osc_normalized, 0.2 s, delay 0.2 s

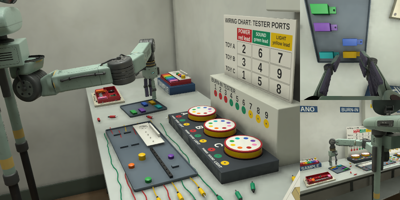R 746 205 54, 0 0 -100, -14 99 0, 54. Base. Camera 420 -1267 522, 20 93 -31, 97 -24 -9

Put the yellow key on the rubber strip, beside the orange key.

[-0.001, 0.001, -0.046, 0.000, 0.000, 0.000, 0.10, 0.000, 0.000, 0.000]
